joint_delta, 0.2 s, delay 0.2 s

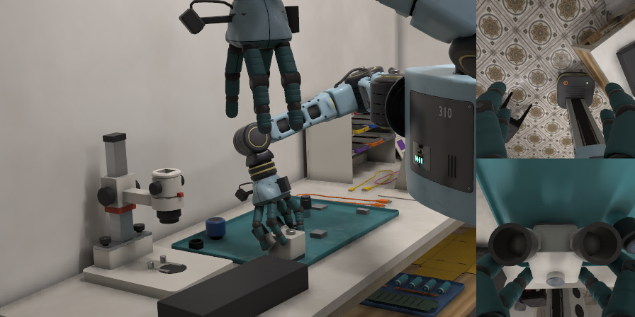R joints 91 111 -108 121 99 -85 152, 247 -411 55, -21 27 -94, -80 -59 0, 89, tips 18 -53 131, 19 53 131, -19 34 131, -19 -34 131. L joints 132 34 -102 65 -63 115 -56, 495 237 430, 0 0 -100, 0 -100 0, 112, tips 19 66 131, 19 -66 131, -19 -66 131, -19 66 131. Torso joints 625. Base. Camera 773 1107 567, -27 -94 -20, -96 28 -5

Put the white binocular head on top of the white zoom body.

R507508519506509476504484t500535498i500450493m500456482r500544482 L500501500501500500500500 B500500500
